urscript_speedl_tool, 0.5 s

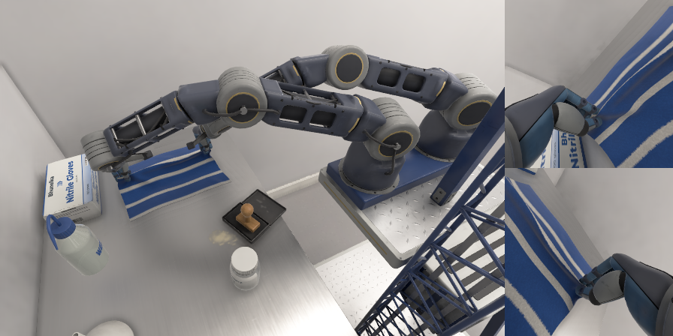R -168 592 668, -2 100 3, -57 -4 82, 0, tips 12 29 104, 16 39 104, 3 38 104, -10 38 102. L -380 591 555, 0 100 1, 52 1 -85, 0, tips 13 -30 104, 22 -39 104, 3 -38 105, -11 -38 102. Camera 646, -2 71 70, 100 2 0

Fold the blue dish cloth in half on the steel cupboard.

speedl(in_tool([0.019, 0.101, -0.108, -0.35, 0.10, -0.55]), a=5) # right
rq_move(255) # right
set_thumb([0.000, 0.000, 0.000]) # right
set_index([0.000, 0.000, 0.000]) # right
set_middle([0.000, 0.000, 0.000]) # right
set_ring([0.000, 0.000, 0.000]) # right
speedl(in_tool([0.001, 0.065, -0.111, 0.00, 0.00, -0.61]), a=5) # left
rq_move(255) # left
set_thumb([0.000, 0.000, 0.000]) # left
set_index([0.000, 0.000, 0.000]) # left
set_middle([0.000, 0.000, 0.000]) # left
set_ring([0.000, 0.000, 0.000]) # left
